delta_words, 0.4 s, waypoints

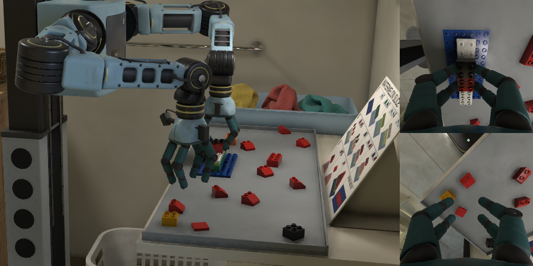R -11 459 1349, 0 100 0, 74 0 67, 42, tips 18 -30 131, 19 29 131, -19 30 131, -19 -29 131. L 64 493 1735, 0 100 0, 99 0 -15, 24, tips 18 19 129, 19 -21 130, -19 -21 130, -19 20 130. Base. Camera 559, 1 26 97, 100 -3 0

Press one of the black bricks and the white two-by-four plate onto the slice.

R down 1 near 1 tipaway 0 open 1t500499500i500501500m500500500r500500500 L left 3 down 2 near 24 tipaway 0 close 15t500474488i500540477m500541475r500460476 B500500500
